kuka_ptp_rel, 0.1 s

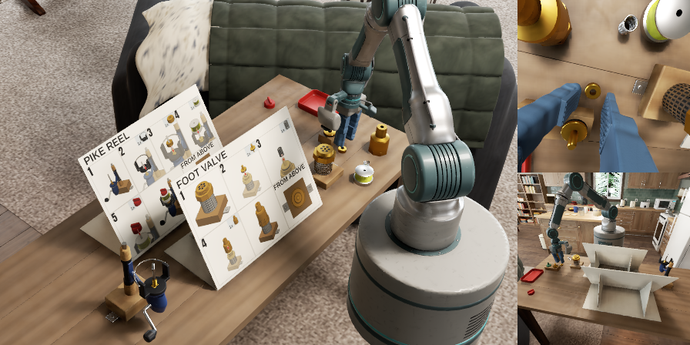R joints 34 53 99 10 33 -45, 497 -282 45, -1 12 -99, -5 99 12, 32. Torso joints 263. Base. Camera -522 1134 1410, 52 -55 -66, -70 -71 3

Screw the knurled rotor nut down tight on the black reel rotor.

PTP_REL {A1 0.13, A2 1.23, A3 -0.38, A4 0.21, A5 -0.81, A6 -0.39}
